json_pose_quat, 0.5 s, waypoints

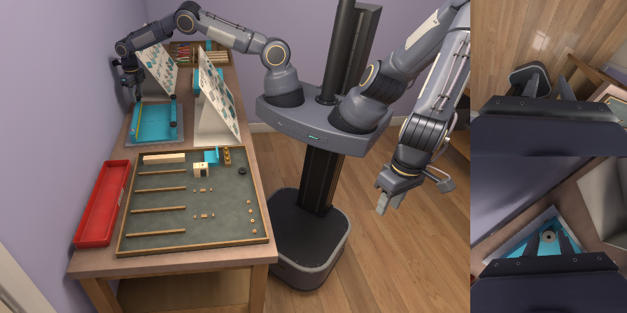R 356 -725 81, 0 0 -100, -96 -28 0, 37. L 378 370 141, 0 0 -100, 91 -42 0, 39. Base. Camera 1025 400 713, -61 -50 -62, -64 77 0
{"right": {"position": [0.356, -0.725, 0.081], "rotation": [0.000, -0.799, 0.602, 0.000], "gripper": 0.037}, "left": {"position": [0.378, 0.370, 0.141], "rotation": [0.000, -0.842, -0.540, -0.002], "gripper": 0.039}, "base": [0.000, 0.000, 0.000]}

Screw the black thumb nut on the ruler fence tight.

{"right": {"rotation": [-0.001, -0.987, 0.159, 0.000]}, "left": {"rotation": [0.000, -0.841, -0.541, -0.002]}}
